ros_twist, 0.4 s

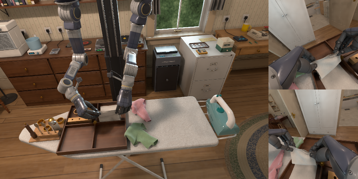R 506 -87 991, -2 75 -66, 100 3 0, 0, tips 14 41 125, 23 52 126, 3 51 126, -13 47 122, -28 49 109. L 507 22 994, -3 -34 -94, -100 5 2, 0, tips 16 -39 124, 21 -53 126, 3 -51 126, -12 -47 122, -27 -49 109. Base. Camera 1123 97 1649, -77 3 -64, 8 100 -5

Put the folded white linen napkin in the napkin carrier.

right_twist: {linear: {x: -0.047, y: -0.002, z: -0.007}, angular: {x: -0.05, y: -0.20, z: 0.00}}
right_gripper: {position: 0.000}
right_thumb: {thumb_x: 0.000, thumb_y: 0.000, thumb_z: 0.000}
right_index: {index_x: 0.000, index_y: 0.000, index_z: 0.000}
right_middle: {middle_x: 0.000, middle_y: 0.000, middle_z: 0.000}
right_ring: {ring_x: 0.000, ring_y: 0.000, ring_z: 0.000}
right_little: {little_x: 0.000, little_y: 0.000, little_z: 0.000}
left_twist: {linear: {x: -0.042, y: -0.002, z: -0.008}, angular: {x: -0.01, y: -0.17, z: 0.00}}
left_gripper: {position: 0.000}
left_thumb: {thumb_x: 0.000, thumb_y: 0.000, thumb_z: 0.000}
left_index: {index_x: 0.000, index_y: 0.000, index_z: 0.000}
left_middle: {middle_x: 0.000, middle_y: 0.000, middle_z: 0.000}
left_ring: {ring_x: 0.000, ring_y: 0.000, ring_z: 0.000}
left_little: {little_x: 0.000, little_y: 0.000, little_z: 0.000}
cmd_vel: {linear: {x: 0.000, y: 0.000}, angular: {z: 0.000}}
